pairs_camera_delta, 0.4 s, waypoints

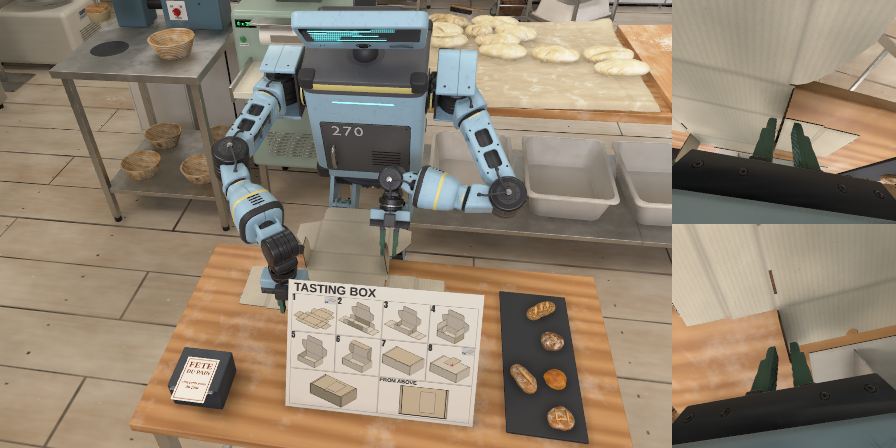R -121 215 1458, 4 77 64, 99 7 -14, 18. L 149 77 1624, -4 98 18, 99 7 -14, 22. Base. Camera 1164, -4 -76 -64

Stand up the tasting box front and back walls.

R: position x=+0 y=+0 z=+0 rotation rx=+0.0 ry=+0.0 rz=+0.0 grip=-10 | L: position x=+0 y=+0 z=+0 grip=-8 | base forward=+0 left=+0 turn_left=+0.0
